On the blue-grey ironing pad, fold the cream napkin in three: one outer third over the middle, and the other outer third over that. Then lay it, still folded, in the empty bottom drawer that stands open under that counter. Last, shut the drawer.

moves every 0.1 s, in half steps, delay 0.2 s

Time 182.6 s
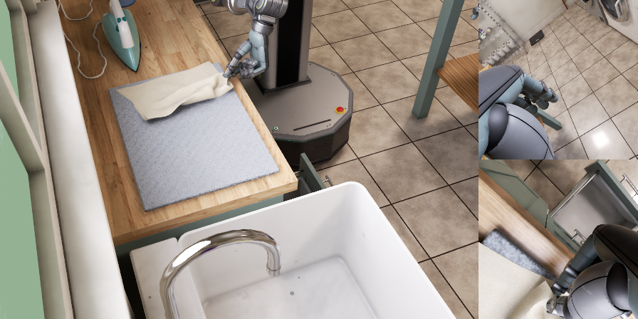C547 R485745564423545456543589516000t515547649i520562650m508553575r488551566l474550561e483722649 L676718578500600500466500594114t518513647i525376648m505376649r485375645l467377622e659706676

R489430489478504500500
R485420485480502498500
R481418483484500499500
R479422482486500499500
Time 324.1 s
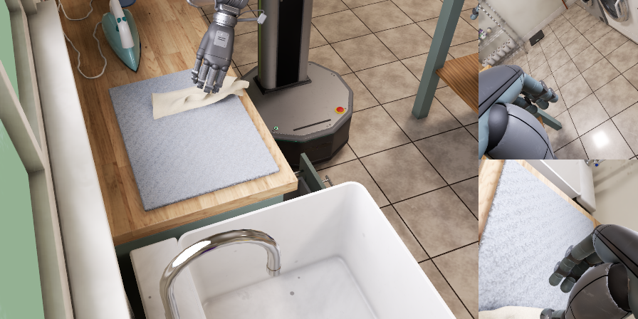C547 R476729536469595509487505401030t518532648i525580650m505580649r485580645l467583630e456704628 L676718578500600500466500594114t518513647i525376648m505376649r485375645l467377622e659706677

R531494516468532523500
R531496518466532523500
R531500518466532523500
R532504520466532523500
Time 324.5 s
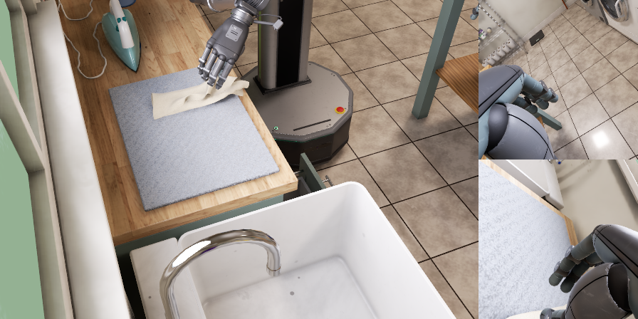C547 R480727537459591498470484406030t518532648i525580650m505580649r485580645l467583630e470712634 L676718578500600500466500594114t518513647i525376648m505376649r485375645l467377622e659706676

R532506520466532523500
R532510520466532523500
R531512518466532523500
R531516518465532521500
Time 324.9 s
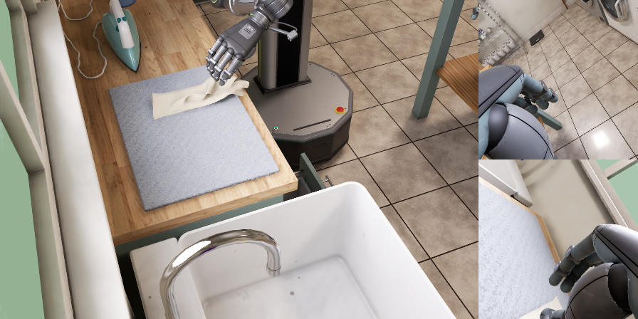C547 R484727539449585489457464417030t518532648i525580650m505580649r485580645l467583630e486719640 L676718578500600500466500594114t518513647i525376648m505376649r485375645l467377622e659706676

R533516518465532521500
R534516520465532521500
R534516520466532523500
R532516520468532523500
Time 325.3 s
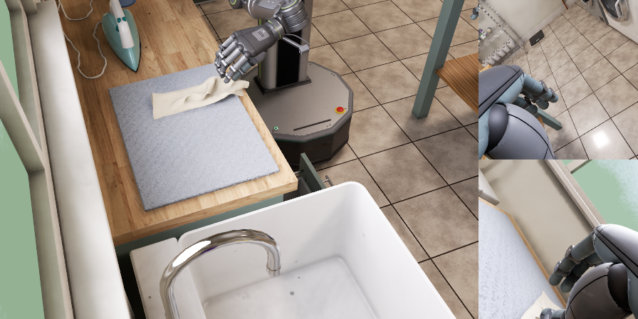C547 R488729542437576484449445434030t518532648i525580650m505580649r485580645l467583630e500721645 L676718578500600500466500594114t518513647i525376648m505376649r485375645l467377622e659706676

R529516516467530521500
R521510512477522514500
hold
R504500504
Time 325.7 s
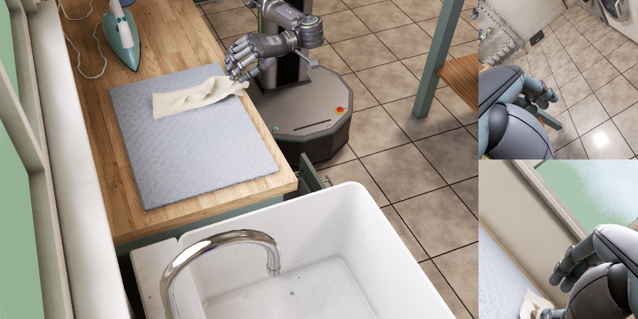C547 R493731544426565483447428455030t518532648i525580650m505580649r485580645l467583630e510720644 L676718578500600500466500594114t518513647i525376648m505376649r485375645l467377622e659706677

R500500504498502500500
hold
hold
hold
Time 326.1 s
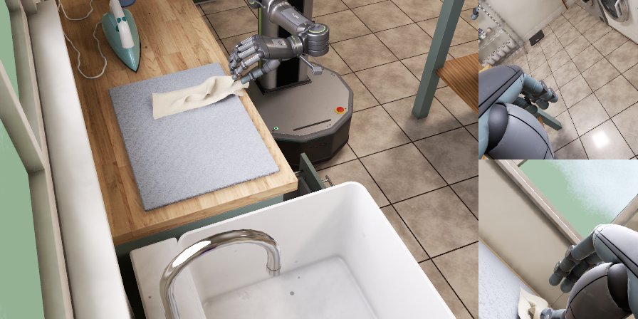C547 R494732545423562484447424462030t518532648i525580650m505580649r485580645l467583630e513719643 L676718578500600500466500594114t518513647i525376648m505376649r485375645l467377622e659706677

hold
hold
R498498500
R496498500
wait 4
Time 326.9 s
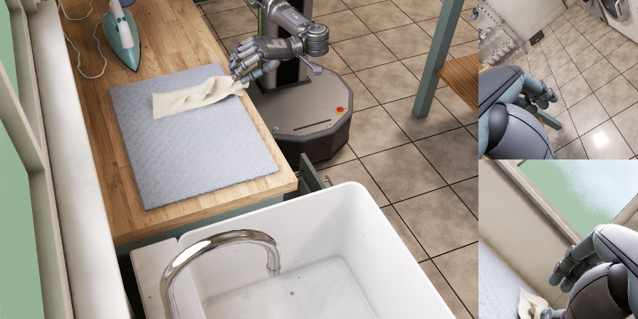C547 R494732545423562484447424463030t518532648i525580650m505580649r485580645l467583630e513719643 L676718578500600500466500594114t518513647i525376648m505376649r485375645l467377622e659706677

Rt500495501i499507501m500495497r500499500
Rt499482502i497521502m501480483r501486491l502493498
Rt500468501i495531501m501475464r502472472l506473485
Rt500464498i494536497m502478451r503469448l509462462
Rt501472497i496525496m501491459r502483445l507471451
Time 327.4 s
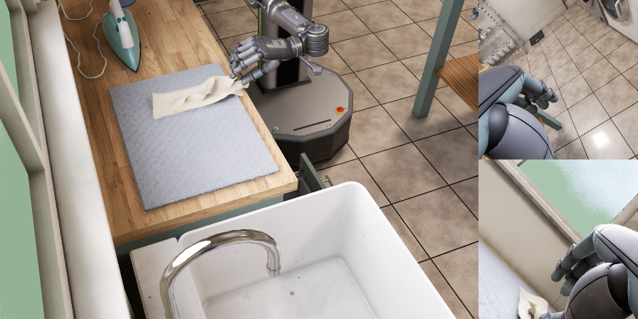C547 R494732545423562484447424462041t517521650i523593651m506567639r486571640l468579629e513719643 L676718578500600500466500594114t518513647i525376648m505376649r485375645l467377622e659706677

Rm501498476r501496465l501491461
Ri499504499r500501486l500500480
Rm500500497r500501496l499503492
Rl501501495
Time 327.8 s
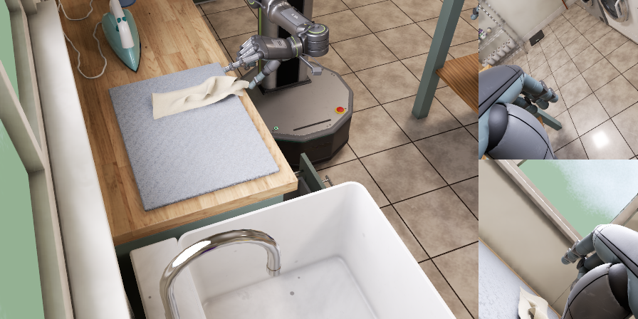C547 R494732545423562484447424463082t518488647i519624648m507552590r488548581l475545578e513719643 L676718578500600500466500594114t518513647i525376648m505376649r485375645l467377622e659706677

R498500504500500496500l500501497
R497502510499500484500
R495506516500502470500l500500499
R494506523499502460500
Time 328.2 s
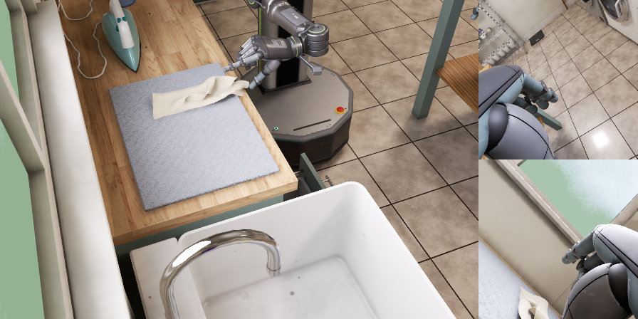C547 R494732545424562484446424463083t518487647i518624648m507552589r488548578l475547572e513719643 L676718578500600500466500594114t518513647i525376648m505376649r485375645l467377622e659706677

R494508525499502454500
R496510524498502452500
R496510522498502452500
R496512524500504452500
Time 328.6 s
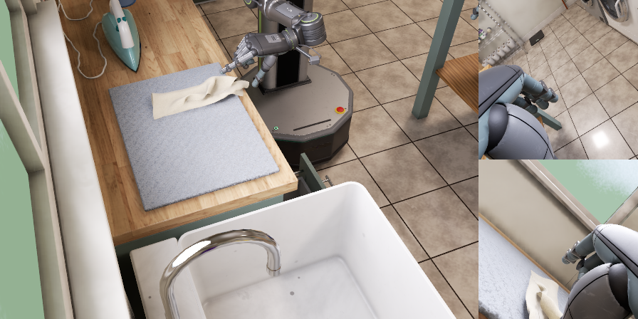C547 R494734548438577484431437464083t518487647i518624648m507552589r488548578l474547571e510720645 L676718578500600500466500594114t518513647i525376648m505376649r485375645l467377622e659706677

R494510523500502452500
R494512525500502452500
R492512525501502454500
R492512525499502454500
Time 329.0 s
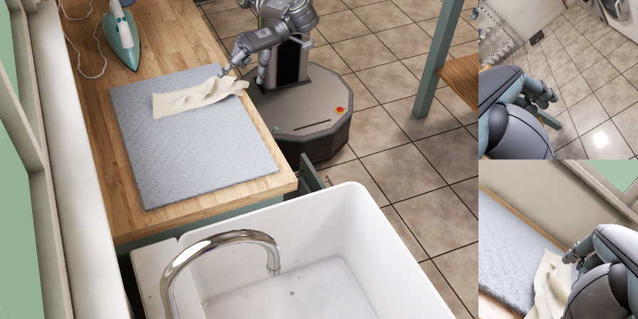C547 R494737551460590484417457465083t518487647i518624648m507552589r488548578l474547571e504722646 L676718578500600500466500594114t518513647i525376648m505376649r485375645l467377622e659706677

R494510523499502458500
R495508516500502470500
hold
hold
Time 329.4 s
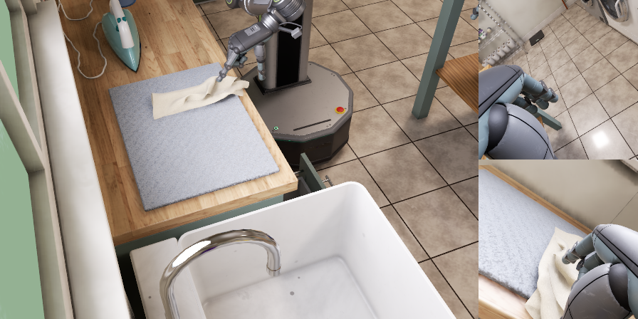C547 R494740555482597483409478466083t518487647i518624648m507552589r488548578l474547571e495722647 L676718578500600500466500594114t518513647i525376648m505376649r485375645l467377622e659706677

hold
hold
R500514500
R498532498
R498544498
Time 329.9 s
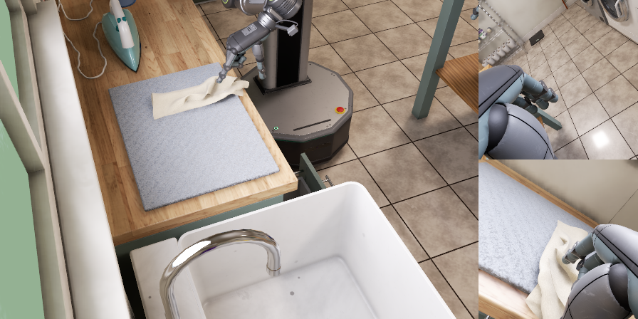C547 R494740555487598484408482466083t518487647i518624648m507552589r488548578l474547571e492722647 L676718578500600500466500594114t518513647i525376648m505376649r485375645l467377622e659706676

R496544498
R498538500
R498532502
R498520502
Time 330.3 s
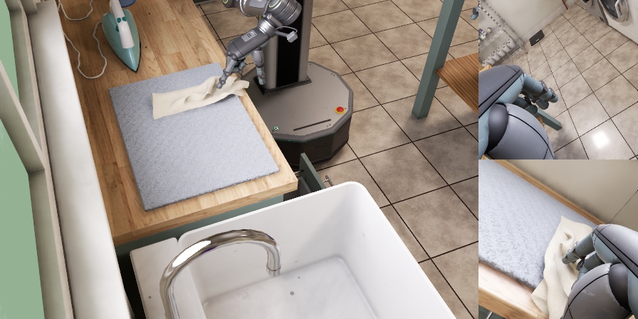C547 R494746555487598484408482466083t518487647i518624648m507552589r488548578l474547571e492723648 L676718578500600500466500594114t518513647i525376648m505376649r485375645l467377622e659706676

hold
hold
hold
R500498502
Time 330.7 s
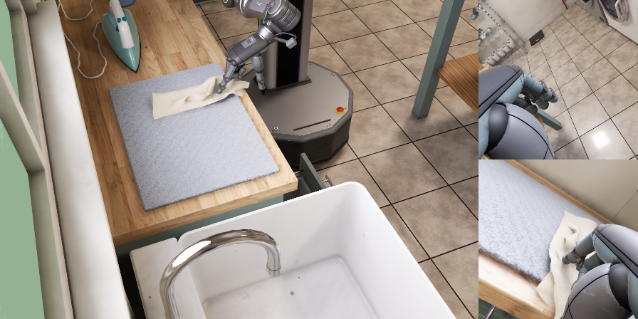C547 R494750555487598484408482466083t518487647i518624648m507552589r488548578l474547571e492723650 L676718578500600500466500594114t518513647i525376648m505376649r485375645l467377622e659706676

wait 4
R502498502
hold
hold
hold
R506498502
R512498501
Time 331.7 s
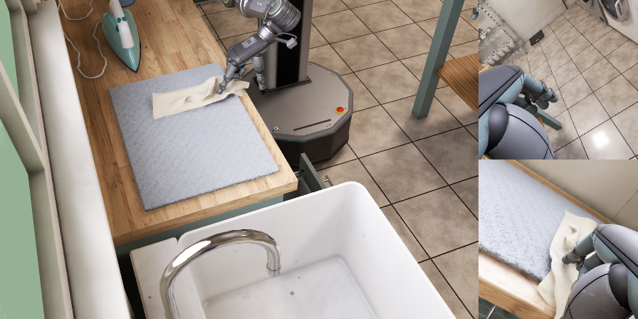C547 R494750555487598484408482466083t518487647i518624648m507552589r488548578l474547571e492723650 L676718578500600500466500594114t518513647i525376648m505376649r485375645l467377622e659706676

R518498501
R522498500
R522498500
R522498500
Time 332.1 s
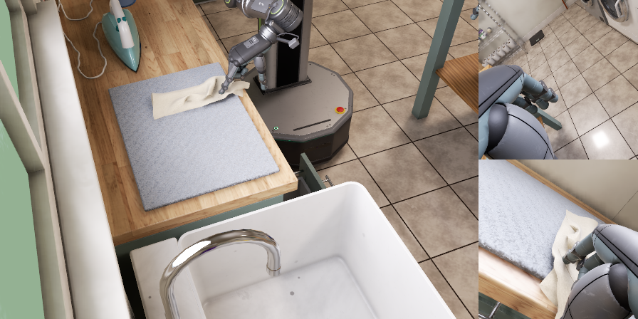C547 R496750555487598484408482466083t518487647i518624648m507552589r488548578l474547571e494723650 L676718578500600500466500594114t518513647i525376648m505376649r485375645l467377622e659706676

R522498502
R522498504
R520498504
R520498504
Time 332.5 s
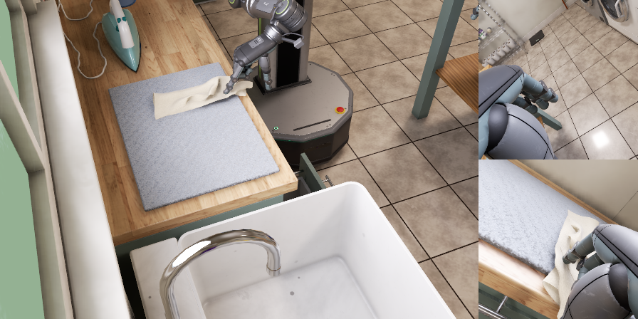C547 R499750554487598484408482466083t518487647i518624648m507552589r488548578l474547571e497723650 L676718578500600500466500594114t518513647i525376648m505376649r485375645l467377622e659706676

hold
hold
hold
R500498502
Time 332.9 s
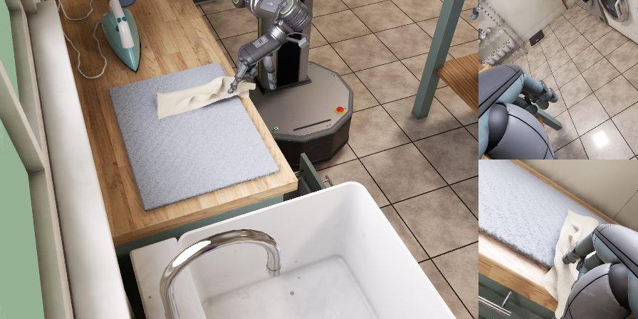C547 R502750555487598484408482466083t518487647i518624648m507552589r488548578l474547571e500723650 L676718578500600500466500594114t518513647i525376648m505376649r485375645l467377622e659706676

Ri500499500
hold
R500494502
R500476502
R498456502i501504499
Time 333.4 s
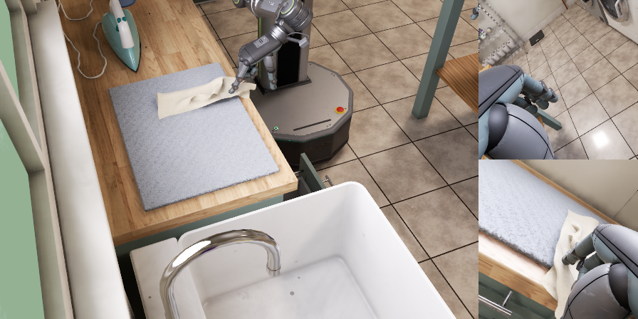C547 R502750555487598484408482466082t518487647i518622648m507552589r488548578l474547571e501723650 L676718578500600500466500594114t518513647i525376648m505376649r485375645l467377622e659706677

R484434499502498498500i500505499
R466424497504494498500
R441430492506482498500
R419440488510472495500
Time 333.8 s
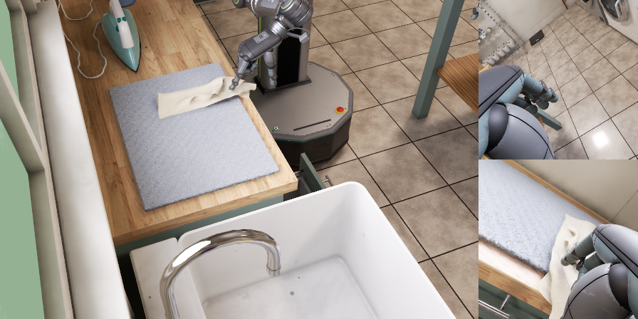C547 R502745555487598484408482466082t518487647i518623648m507552589r488548578l474547571e500723648 L676718578500600500466500594114t518513647i525376648m505376649r485375645l467377622e659706677

R399448486512464495500
R386452483514460495500
R380464479514458495500
R378478477516458495500
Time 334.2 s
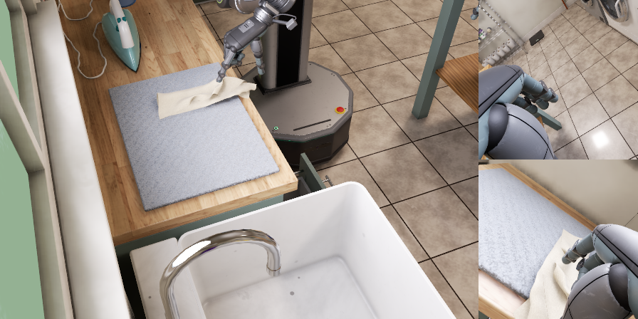C547 R492735553491599487412486455083t518487647i518624648m507552589r488548578l474547571e485720643 L676718578500600500466500594114t518513647i525376648m505376649r485375645l467377622e659706677

R378498473514460495500
R379512469514462493500
R385522469512464493500
R396524472510468493500
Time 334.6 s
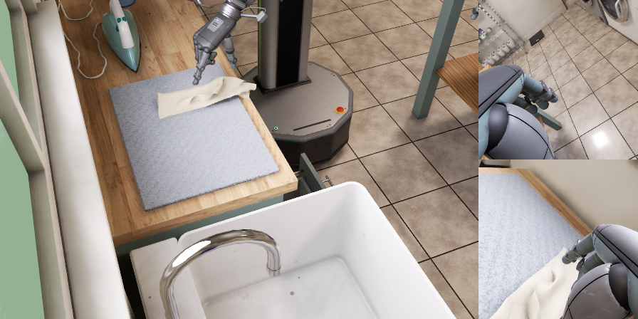C547 R473732549495600493424492435083t518487647i518624648m507552589r488548578l474547571e455711640 L676718578500600500466500594114t518513647i525376648m505376649r485375645l467377622e659706677

R426518479506478496500
hold
R486502497500494498500
hold
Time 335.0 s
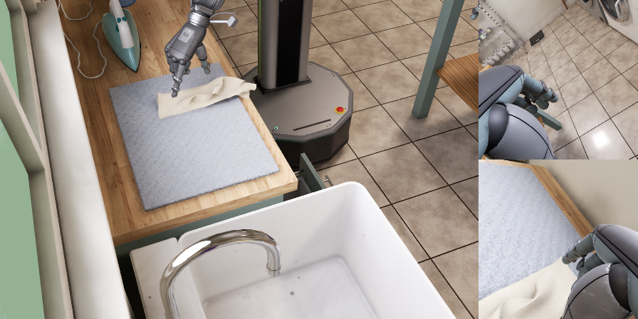C547 R457736545499600499437499423083t518487647i518624648m507552589r488548578l474547571e435699642 L676718578500600500466500594114t518513647i525376648m505376649r485375645l467377622e659706677

hold
hold
R498498502
hold
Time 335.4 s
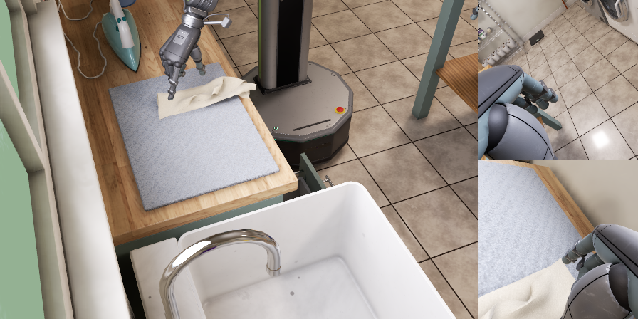C547 R455736544500600500439500421083t518487647i518624648m507552589r488548578l474547571e433698642 L676718578500600500466500594114t518513647i525376648m505376649r485375645l467377622e659706677

hold
hold
hold
hold
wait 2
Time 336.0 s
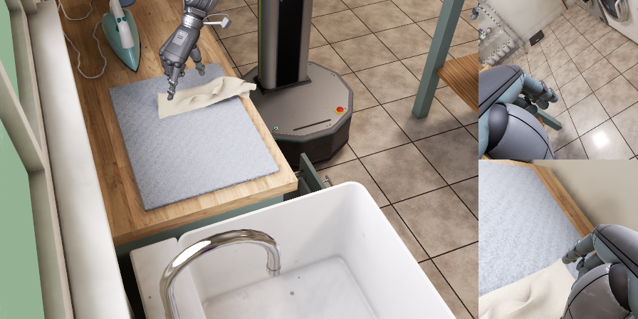C547 R455736544500600499439499421083t518487647i518624648m507552589r488548578l474547571e432698642 L676718578500600500466500594114t518513647i525376648m505376649r485375645l467377622e659706676

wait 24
R535502515498500496500
R570508525496500494500
R593516533493500490500
R595522533493500490500
R572534527
R546546519
